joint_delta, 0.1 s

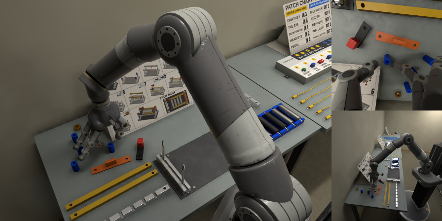R joints 19 41 14 93 -27 56 -84, 645 -95 872, 0 0 -100, 37 93 0, 42, tips 0 -35 176, 30 123 158, 0 30 178, -30 119 162. Torso joints 730. Base. Camera 86 347 1635, 41 -61 -67, -84 -55 -1

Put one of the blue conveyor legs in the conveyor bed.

R498511500508499473502496t500502500i500501499m500501500r500505495 B500500500
